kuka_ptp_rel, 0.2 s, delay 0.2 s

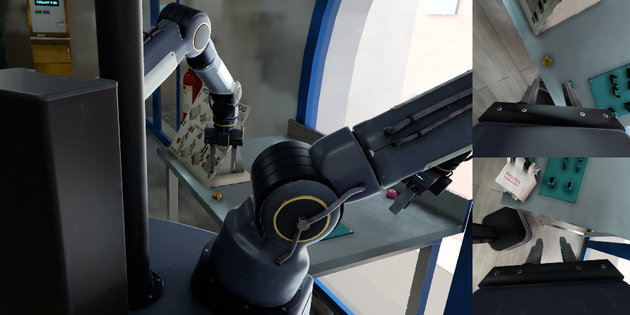R joints 61 40 50 94 -30 55 -75, 476 -339 174, 14 40 -91, 94 -33 0, 34. L joints -24 64 -38 67 14 54 18, 613 162 126, 5 3 -100, 36 -93 -1, 48. Torso joints 588. Base. Camera -426 -328 563, 86 37 -34, 41 -91 4

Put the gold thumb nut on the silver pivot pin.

L: PTP_REL {A1 2.44, A2 2.43, A3 0.87, A4 -2.93, A5 0.21, A6 0.43, A7 -1.07}
